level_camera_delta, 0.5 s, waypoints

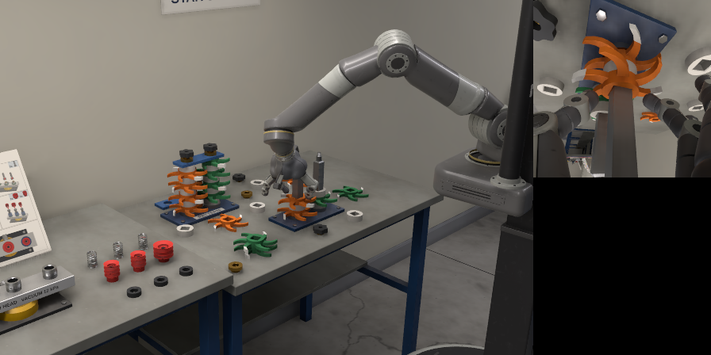R 99 798 2003, 22 85 48, -88 -4 47, 57, tips 0 -43 176, 30 98 175, 0 38 179, -30 98 175. Base. Camera 903, 0 35 94, 100 -1 0

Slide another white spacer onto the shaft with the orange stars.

R503401540500499500508t500497500i500526483m500506499r500526483 B500500500
